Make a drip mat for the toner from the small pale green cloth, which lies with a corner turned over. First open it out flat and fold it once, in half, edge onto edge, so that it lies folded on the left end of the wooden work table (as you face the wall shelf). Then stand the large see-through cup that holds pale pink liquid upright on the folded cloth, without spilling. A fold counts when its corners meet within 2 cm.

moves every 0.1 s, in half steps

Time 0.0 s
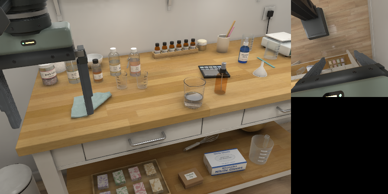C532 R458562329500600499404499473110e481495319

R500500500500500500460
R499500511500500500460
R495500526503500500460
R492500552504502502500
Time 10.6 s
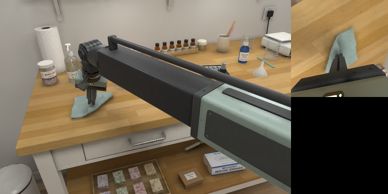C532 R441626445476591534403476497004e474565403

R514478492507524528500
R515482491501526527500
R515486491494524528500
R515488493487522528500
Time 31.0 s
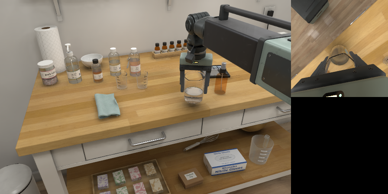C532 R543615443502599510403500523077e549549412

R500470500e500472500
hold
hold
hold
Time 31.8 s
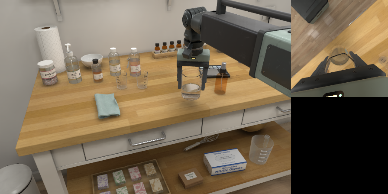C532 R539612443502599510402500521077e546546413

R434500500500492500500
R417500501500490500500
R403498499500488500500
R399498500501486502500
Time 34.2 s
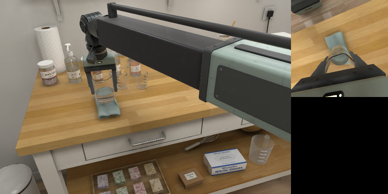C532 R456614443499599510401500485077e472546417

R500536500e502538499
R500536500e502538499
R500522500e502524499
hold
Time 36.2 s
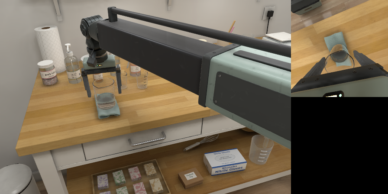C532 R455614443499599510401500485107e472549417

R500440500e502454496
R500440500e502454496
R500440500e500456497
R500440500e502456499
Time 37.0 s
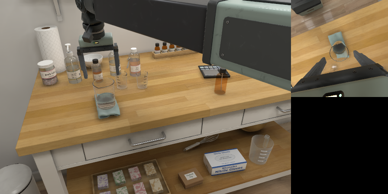C532 R455595443499599511401500485107e472529417

R500450500e501454502
R500464500e501464502
hold
hold
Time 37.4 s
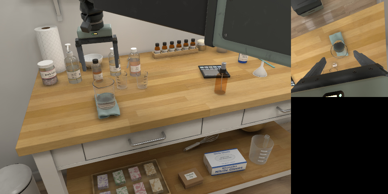C532 R455588443499599510401500485107e472522417

hold
hold
hold
hold
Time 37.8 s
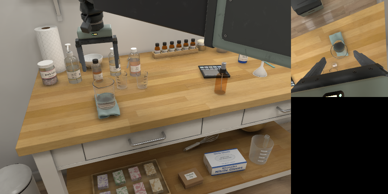C532 R455589443499599510401500485107e472522417

hold
hold
hold
hold
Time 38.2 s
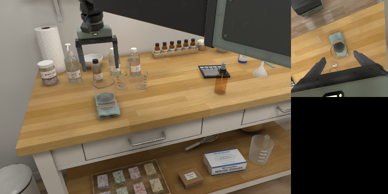C532 R455589443499599510401500485107e472522417

done
